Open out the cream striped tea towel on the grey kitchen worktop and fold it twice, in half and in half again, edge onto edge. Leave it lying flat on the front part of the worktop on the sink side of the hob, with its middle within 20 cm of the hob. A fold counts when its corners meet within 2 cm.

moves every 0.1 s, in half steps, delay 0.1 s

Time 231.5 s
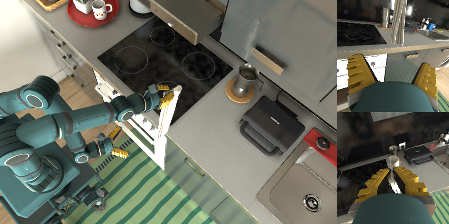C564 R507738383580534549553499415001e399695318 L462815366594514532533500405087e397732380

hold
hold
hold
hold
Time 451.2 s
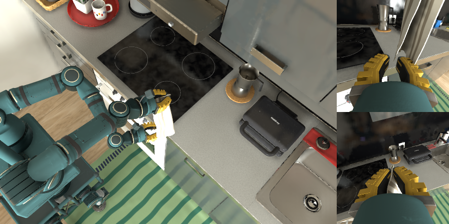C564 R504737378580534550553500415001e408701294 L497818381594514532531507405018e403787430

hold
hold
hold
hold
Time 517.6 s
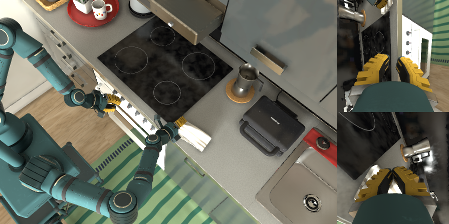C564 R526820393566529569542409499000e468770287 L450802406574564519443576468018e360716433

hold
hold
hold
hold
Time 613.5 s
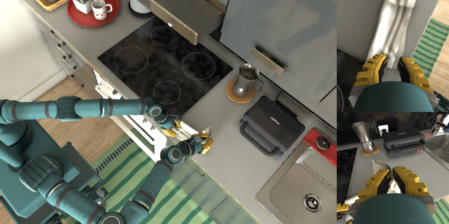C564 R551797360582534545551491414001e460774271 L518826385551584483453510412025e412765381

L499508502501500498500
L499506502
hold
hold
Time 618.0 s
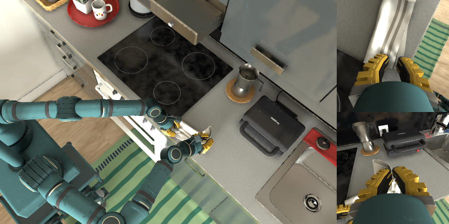C564 R551797360582534545551491414001e460774271 L517828385551584483453511412020e412765381

hold
hold
hold
hold
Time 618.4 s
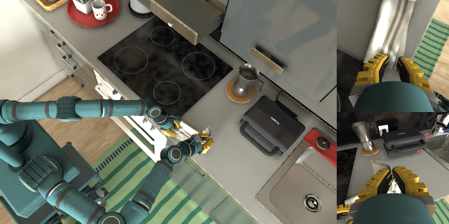C564 R551797360582534545551491414001e460774271 L517828385551584483453511412020e412765381

hold
hold
hold
hold
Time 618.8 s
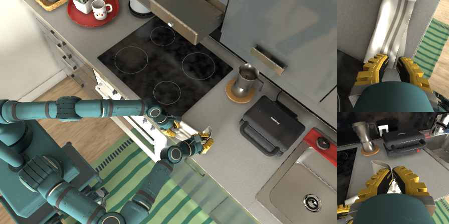C564 R551797360582534545551491414001e460774271 L517828385551584483453511412020e412765381

hold
hold
hold
L500502500500500500493
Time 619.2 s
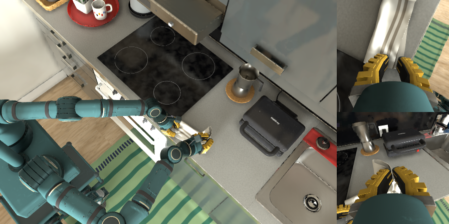C564 R551797360582534545551491414001e460774271 L517828385551584483453511412020e412765381

hold
hold
hold
L501502503
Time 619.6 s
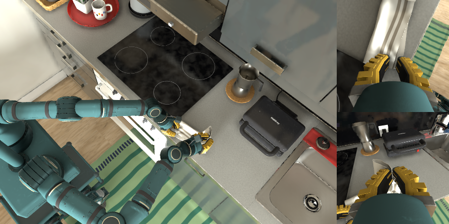C564 R551797360582534545551491414001e460774271 L517828385551584483453510412015e412765381

hold
hold
L500502500
L499502497
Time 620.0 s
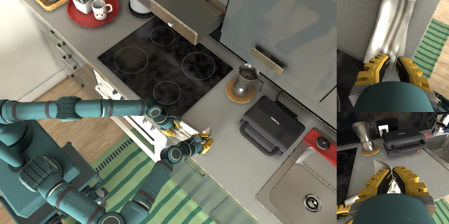C564 R551797360582534545551491414001e460774271 L517828386551584483453510412015e412765381

hold
L499502497
hold
hold
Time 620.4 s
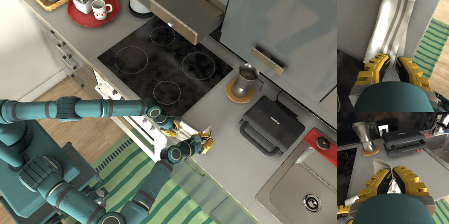C564 R551797360582534545551491414001e460774271 L517828385551584483453511412014e412765381

hold
hold
hold
hold
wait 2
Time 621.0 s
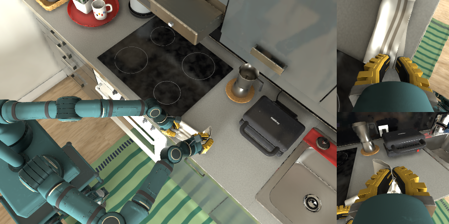C564 R551797360582534545551491414001e460774271 L517828385551584483453511412014e412765381

hold
hold
hold
hold
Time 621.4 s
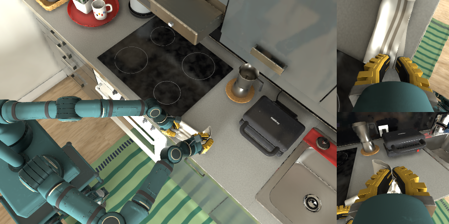C564 R551797360582534545551491414001e460774271 L517828385551584483453511412014e412765381

hold
hold
hold
hold
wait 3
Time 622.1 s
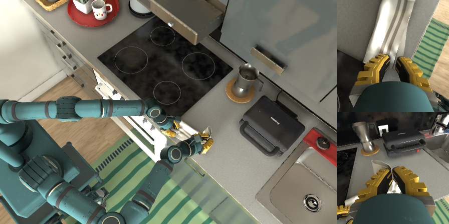C564 R551797360582534545551491414001e460774271 L517828385551584483453511412014e412765381

hold
hold
hold
hold
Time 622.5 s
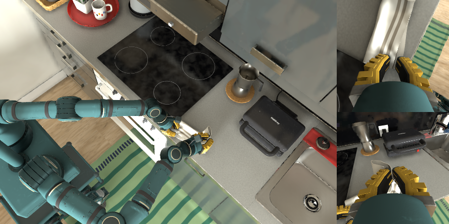C564 R551797360582534545551491414001e460774271 L517828385551584483453511412014e412765381

hold
hold
hold
hold
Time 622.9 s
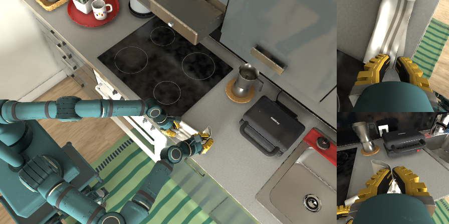C564 R551797360582534545551491414001e460774271 L517828385551584483453511412014e412765381

hold
hold
hold
hold
hold
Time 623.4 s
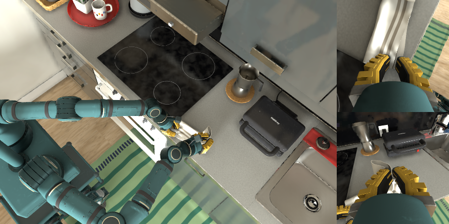C564 R551797360582534545551491414001e460774271 L517828385551584483453511412014e412765381

L500504500495500504500
L500504500490500506500
L502504501
L500502500497500501494
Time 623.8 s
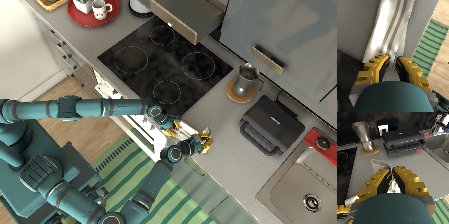C564 R551797360582534545551491414001e460774271 L517829385549585480453507412014e412766382

hold
L499502497
L497502496
L498502495500500500504
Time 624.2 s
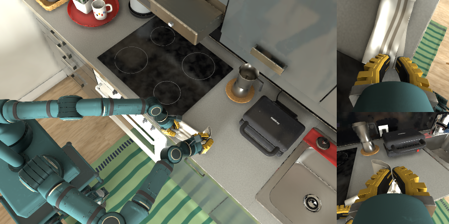C564 R551797360582534545551491414001e460774271 L517829385549585479453505412014e412767383

hold
L501502498500500500490
L501502498500500500497
hold
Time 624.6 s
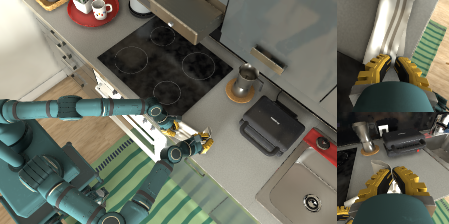C564 R551797360582534545551491414001e460774271 L517829385549585479453505412009e412766383

hold
hold
L499502497500500500497
hold
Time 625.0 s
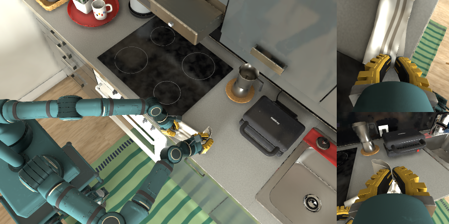C564 R551797360582534545551491414001e460774271 L517829385549585479453505412010e412766383

hold
hold
hold
hold
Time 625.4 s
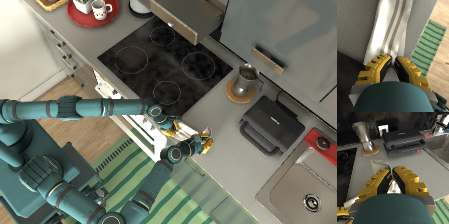C564 R551797360582534545551491414001e460774271 L517829385549585479453505412006e412766382

hold
hold
hold
hold
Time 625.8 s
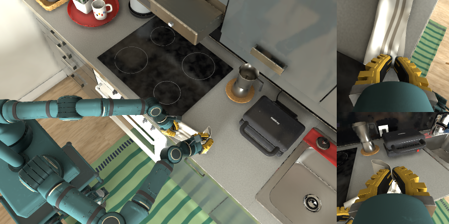C564 R551797360582534545551491414001e460774271 L517829385549585479453505412006e412766382

hold
hold
hold
hold
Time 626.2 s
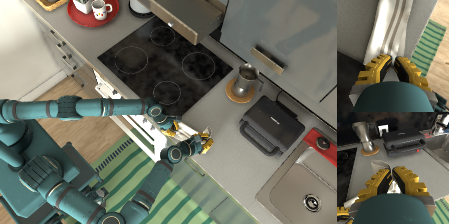C564 R551797360582534545551491414001e460774271 L517829385549585479453505412006e412766382

hold
hold
hold
hold
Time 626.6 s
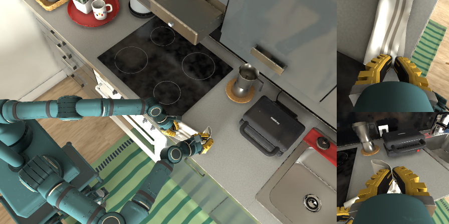C564 R551797360582534545551491414001e460774271 L517829385549585479453505412006e412766382

hold
hold
hold
hold
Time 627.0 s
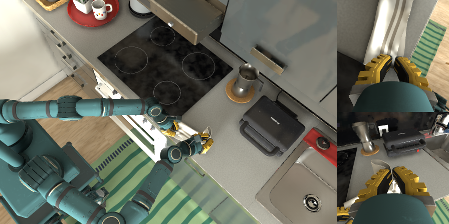C564 R551797360582534545551491414001e460774271 L517829385549585479453505412006e412766382

hold
hold
hold
hold
